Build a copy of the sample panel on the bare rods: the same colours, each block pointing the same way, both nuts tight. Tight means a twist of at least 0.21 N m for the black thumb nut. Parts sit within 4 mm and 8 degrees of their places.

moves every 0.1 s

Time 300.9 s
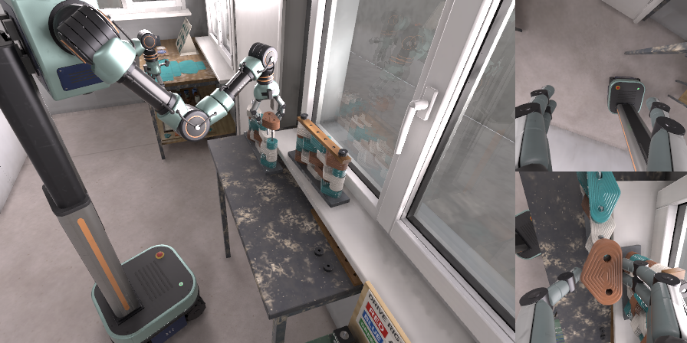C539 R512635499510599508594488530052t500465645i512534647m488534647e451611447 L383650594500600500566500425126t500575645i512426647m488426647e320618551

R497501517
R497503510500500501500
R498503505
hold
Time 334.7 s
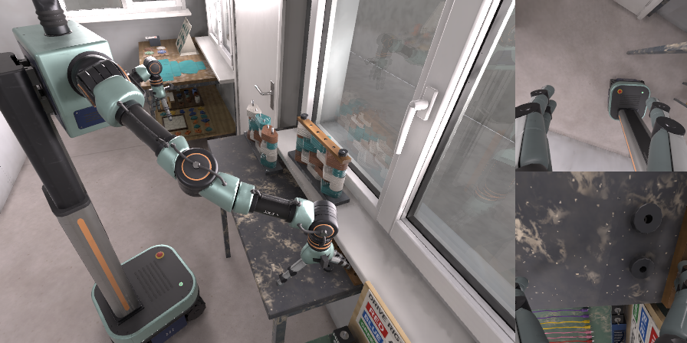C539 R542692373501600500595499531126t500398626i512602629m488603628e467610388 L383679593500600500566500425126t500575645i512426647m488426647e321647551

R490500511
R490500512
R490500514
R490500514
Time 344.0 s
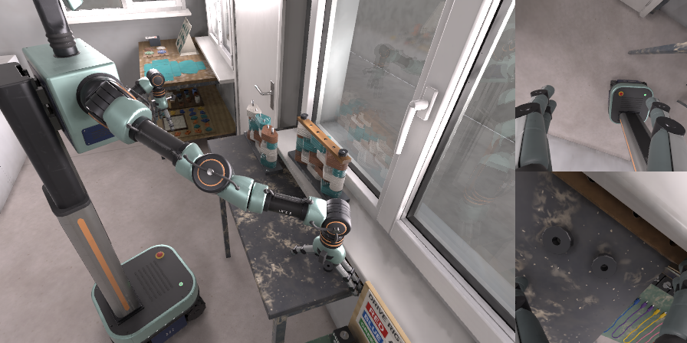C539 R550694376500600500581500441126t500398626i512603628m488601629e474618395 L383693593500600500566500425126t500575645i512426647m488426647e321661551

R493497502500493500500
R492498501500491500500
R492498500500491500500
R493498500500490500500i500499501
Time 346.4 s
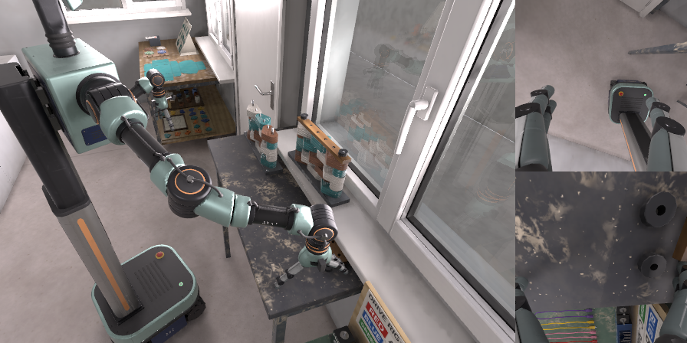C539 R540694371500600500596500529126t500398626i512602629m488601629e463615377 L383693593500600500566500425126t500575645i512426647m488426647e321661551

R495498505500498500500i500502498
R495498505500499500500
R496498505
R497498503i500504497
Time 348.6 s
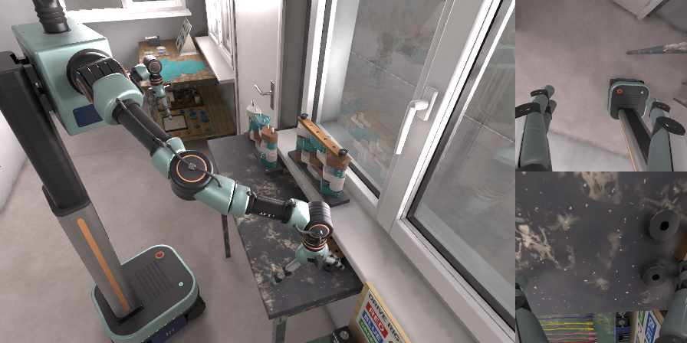C539 R539694374500600500595500531126t500398626i512603628m488601629e464610385 L383677593500600500566500425126t500575645i512426647m488426647e321645551

hold
R498498501
R496498503
R496498505501499500500
R496499505
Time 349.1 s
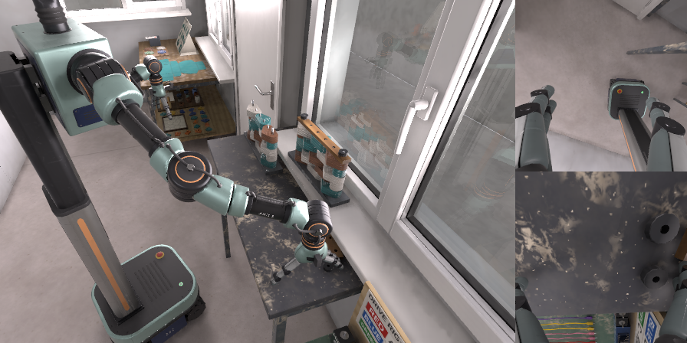C539 R538694374500600500595500531126t500398626i512603629m488601629e463610383 L383677593500600500566500425126t500575645i512426647m488426647e321645551

R496499506
R495498506
R495498506
R496498506
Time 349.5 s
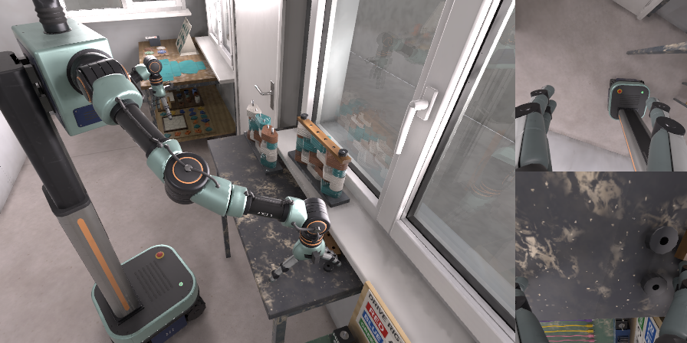C539 R537694377500600500595500532126t500398626i512603629m488601629e461609381 L383677593500600500566500425126t500575645i512426647m488426647e321645551

R497498506
R496498506
R496499506
R497499506
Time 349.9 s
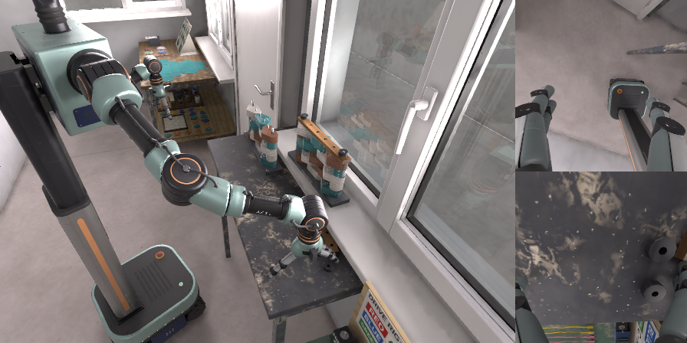C539 R536694379500600500595500532126t500398626i512603629m488601629e460609380 L383677593500600500566500425126t500575645i512426647m488426647e321645551

R497499506
R496498506i500499500
R496498505
R497498506
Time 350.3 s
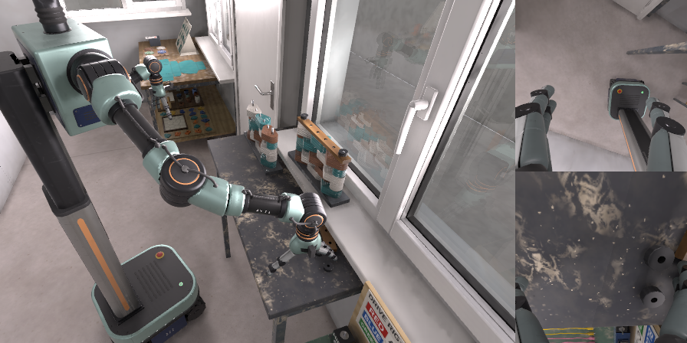C539 R535694382500600500595500532126t500398626i512601630m488601629e460609379 L383677593500600500566500425126t500575645i512426647m488426647e321645551

R497499506i500502498
R497499506
R497499506
R496498506i500504497
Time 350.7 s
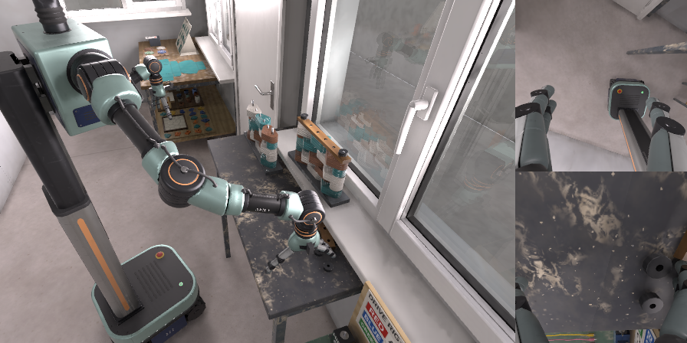C539 R534694384500600500595500532126t500398626i512600630m488601629e459609379 L383677593500600500566500425126t500575645i512426647m488426647e321645551

R496498505
R497498505i500504497
R497499505i500502498
R496499506i500501499
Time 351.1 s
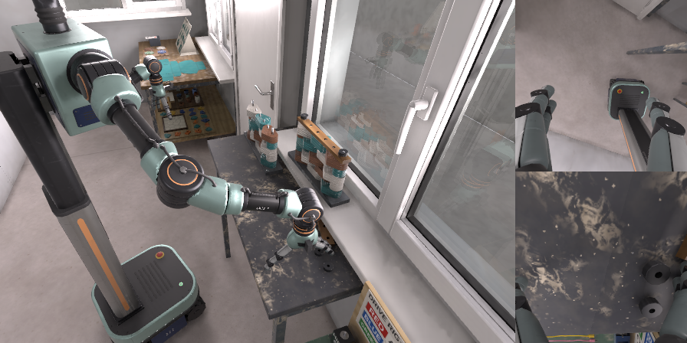C539 R533694386500600500595500532126t500398626i512604628m488601629e459609378 L383677593500600500566500425126t500575645i512426647m488426647e321645551

R496499506i500499500
R497498506
R497498506i500501499
R497499506
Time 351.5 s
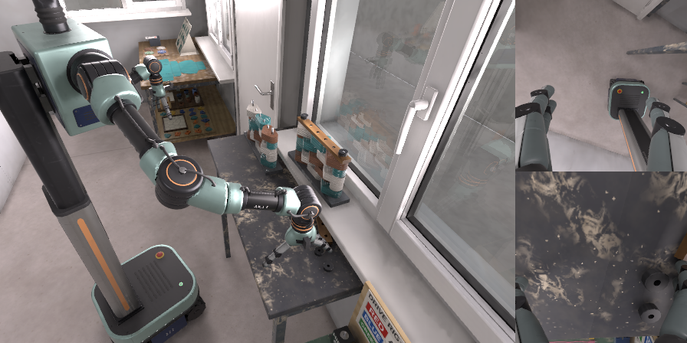C539 R533694389500600500595500532126t500398626i512600630m488601629e458609378 L383677593500600500566500425126t500575645i512426647m488426647e321645551

R496499505i500504497
R496498506
R496498505500501500500
R496499505
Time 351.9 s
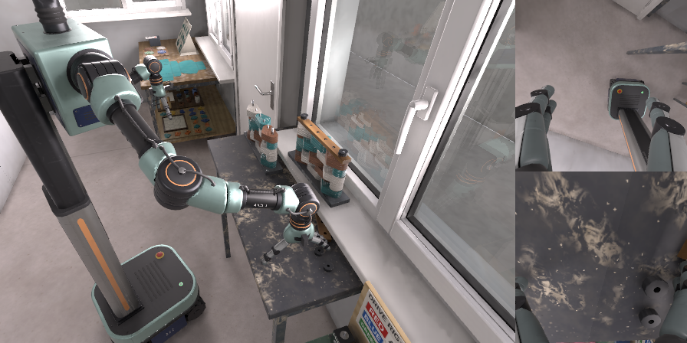C539 R531694391500600500595500531126t500398626i512603628m488601629e458609377 L383677593500600500566500425126t500575645i512426647m488426647e321645551

R496499505i500499500
R495499506i500499501
R495498505500501499500
R495498505
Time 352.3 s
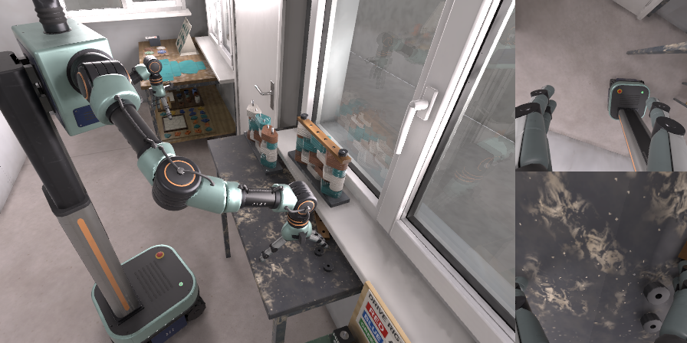C539 R530694393500600500595500530126t500398626i512602629m488601629e457608376 L383677593500600500566500425126t500575645i512426647m488426647e321645551

R495498505500501500500
R494499505
R494499504500501500500
R495499504500501500500
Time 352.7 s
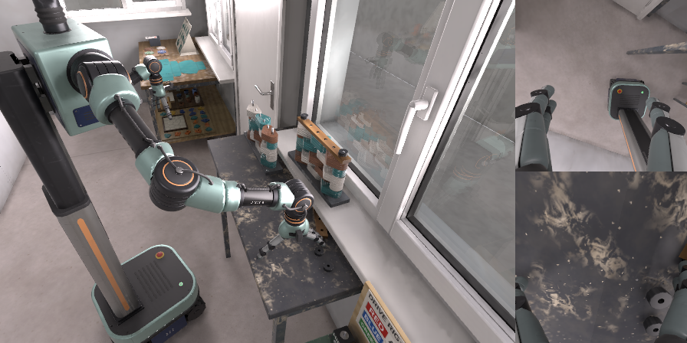C539 R528694395500600500596500529126t500398626i512603629m488601629e456608375 L383677593500600500566500425126t500575645i512426647m488426647e321645551

R495499504500501500500
R494499505500501500500
R494498504500501500500
R494498504500502500500
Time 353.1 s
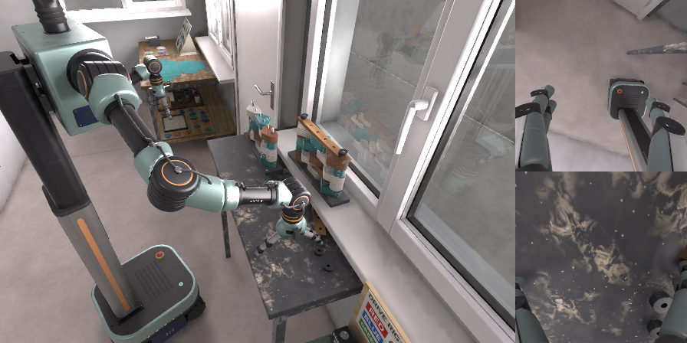C539 R527694397500600500596500527126t500398626i512603629m488601629e456607374 L383677593500600500566500425126t500575645i512426647m488426647e321645551

R494499504500502500500
R494499504
R495498504500501500500
R495498504500502500500
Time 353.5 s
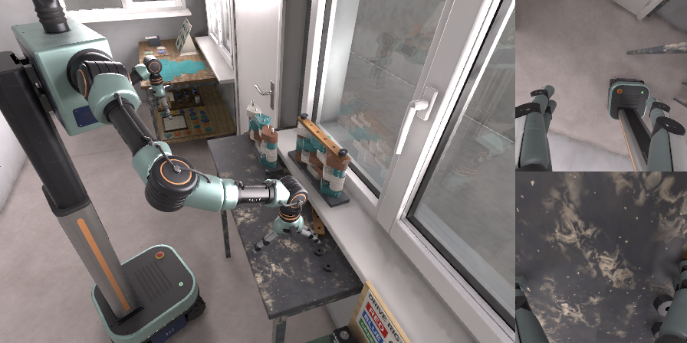C539 R525694399500600500597500525126t500398626i512603629m488601629e455606373 L383677593500600500566500425126t500575645i512426647m488426647e321645551

R495499504
R494499504500501500500
R494499504500502500500
R495498504
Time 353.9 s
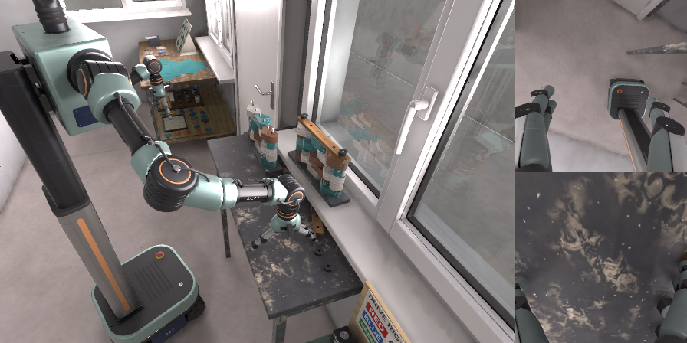C539 R523694400500600500598500522126t500398626i512603629m488601629e455605372 L383677593500600500566500425126t500575645i512426647m488426647e321645551

R495498504500501500500
R495498504500501500500
R495498504500502500500
R495498504
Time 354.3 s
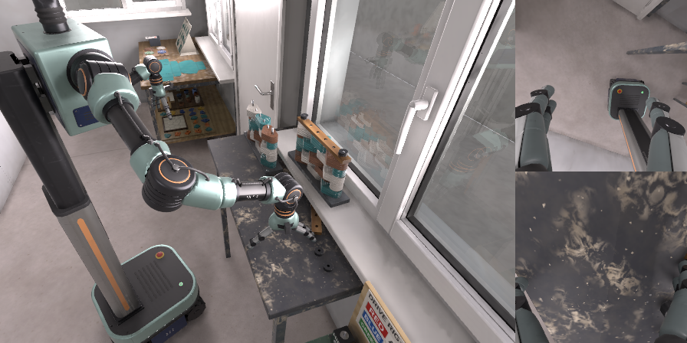C539 R522694402500600500598500520126t500398626i512603629m488601629e455604372 L383677593500600500566500425126t500575645i512426647m488426647e321645551

R495498504500502499500
R495498504
R495498503
hold
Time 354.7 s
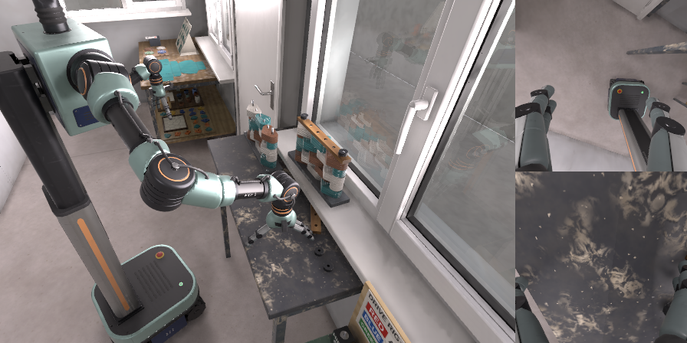C539 R520694403501600500598499518126t500398626i512603629m488601629e455603371 L383677593500600500566500425126t500575645i512426647m488426647e321645551

hold
R498498500500502500500
R497495501499504500500
R497491504496507500500
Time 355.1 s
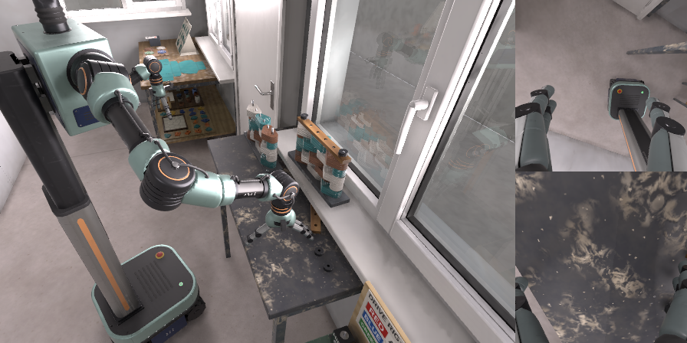C539 R519693404501600499599500515126t500398626i512603629m488601629e455602370 L383677593500600500566500425126t500575645i512426647m488426647e321645551

R498489509494509500500
R500489514494510500500
R502491517494511500500
R505494520494512500500
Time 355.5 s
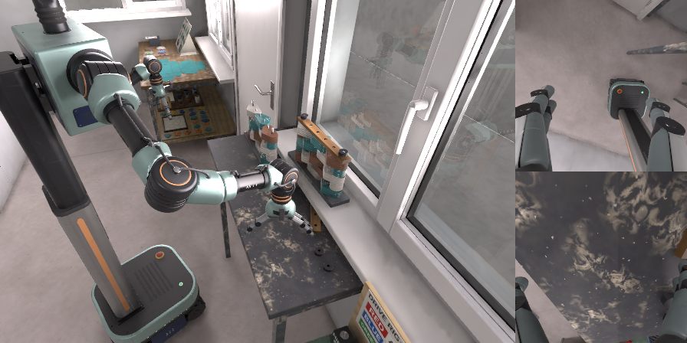C539 R520689409500600491600500501126t500398626i512603629m488601629e455608374 L383677593500600500566500425126t500575645i512426647m488426647e321645551

R507497522493512500500
R508498522494511500500
R508500520495510500500
R507501515496507500500
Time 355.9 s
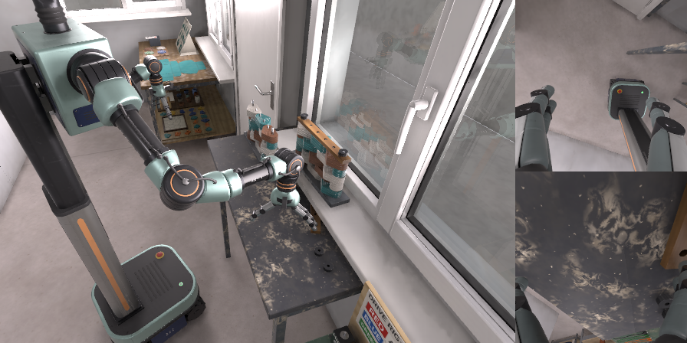C539 R523689418497598483599500484126t500398626i512603629m488601629e456622388 L383677593500600500566500425126t500575645i512426647m488426647e321645551

R504501510497505501500 L498499500
R501500505498503500500 L498499500
hold
R499499500
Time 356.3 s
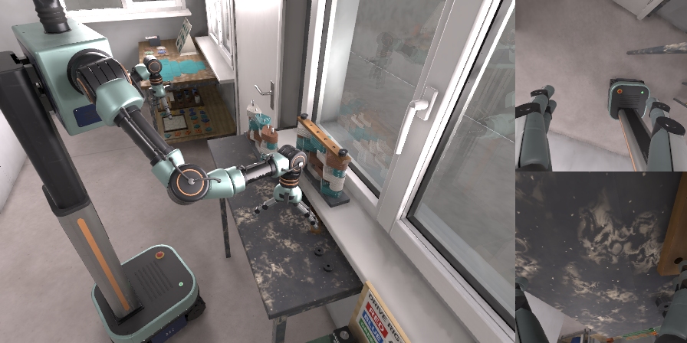C539 R525690420496598480598500479126t500398626i512603629m488601629e457626394 L383677593500600500566500425126t500575645i512426647m488426647e321645551

hold
hold
R499500500
R499501500
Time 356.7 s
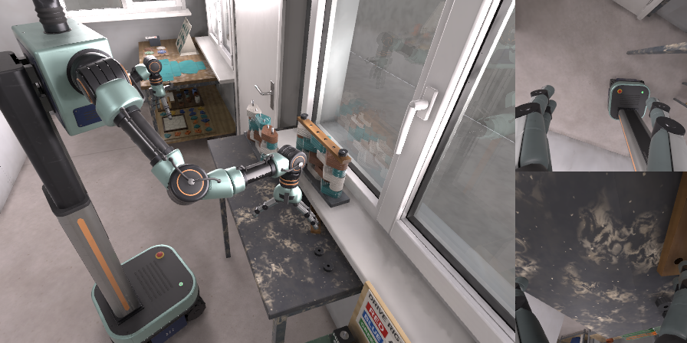C539 R525690420496598480598500480126t500398626i512603629m488601629e457626395 L383677593500600500566500425126t500575645i512426647m488426647e321645551

R499501500
R499501500
R500501499
R500501499
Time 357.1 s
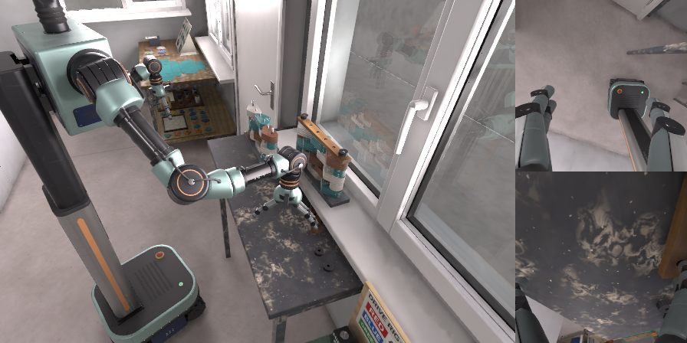C539 R525691420496598480598500480126t500398626i512603629m488601629e457626395 L383677593500600500566500425126t500575645i512426647m488426647e321645551

R499501500
R499501500
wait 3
Ri500499500
R499500499
Ri500499501
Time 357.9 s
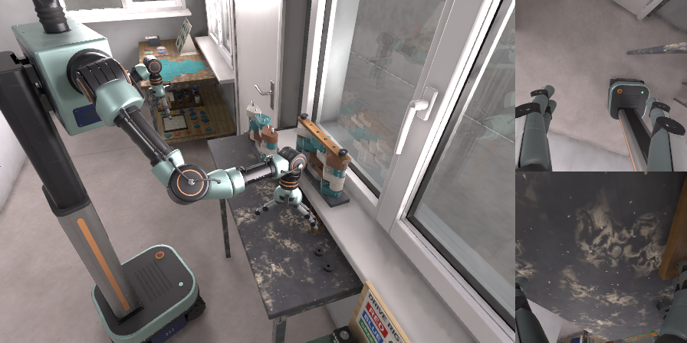C539 R525691420496598480598499480126t500398626i512601629m488601629e457627396 L383677593500600500566500425126t500575645i512426647m488426647e321645551

hold
R499501500500500501500i500501499
hold
hold
hold
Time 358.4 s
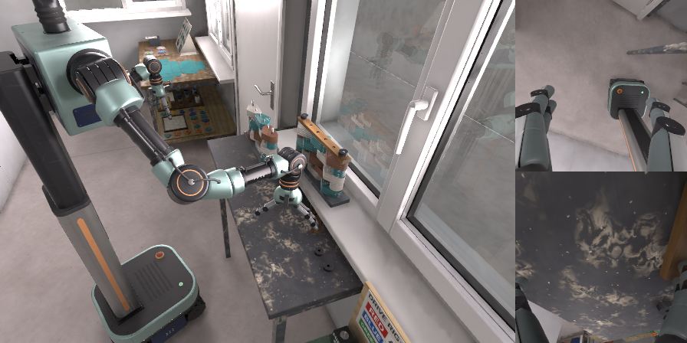C539 R525692421496598480598499479126t500398626i512602629m488601629e457627396 L383677593500600500566500425126t500575645i512426647m488426647e321645551

hold
R498500499
R497500499500501501500
R496500498
R495501498500502501500
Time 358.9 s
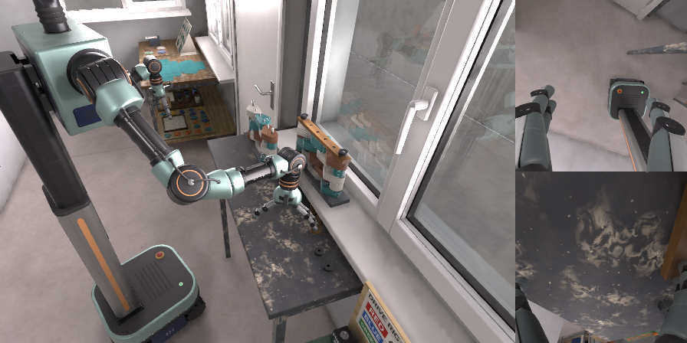C539 R525692420496598480598499479126t500398626i512602629m488601629e457627395 L383677593500600500566500425126t500575645i512426647m488426647e321645551

R494501497500503501500
R493500496500504501500
R492500495500505502500
R491500495500506502500
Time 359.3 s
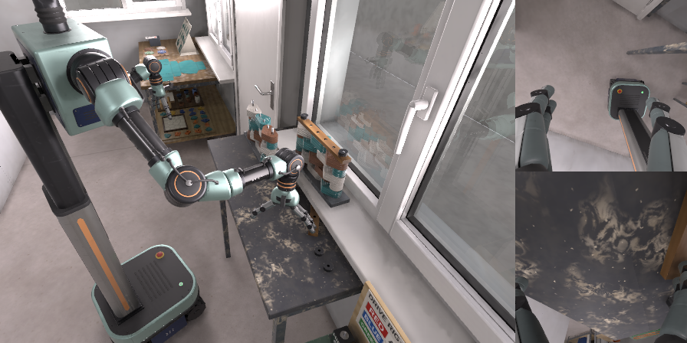C539 R522692419495598480596500473126t500398626i512602628m488601629e456626393 L383677593500600500566500425126t500575645i512426647m488426647e321645551

R490501494500507501500
R489501493500508501500
R488500493501508501500
R488500493501508501500
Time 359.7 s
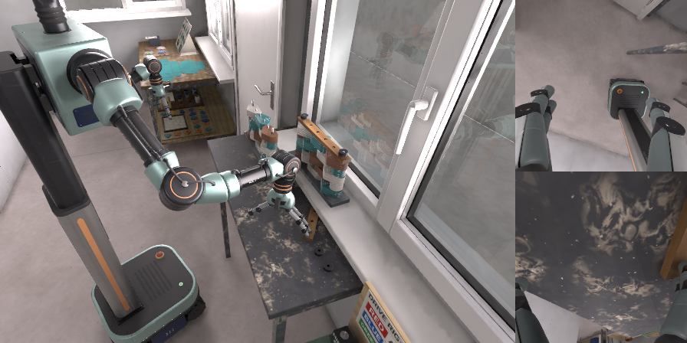C539 R518692417493598481593499463126t500398626i512602628m488601629e455624389 L383677593500600500566500425126t500575645i512426647m488426647e321645551

R488501493500509501500
R488501493500509502500
R489500493501509502500
R489500492501509501500
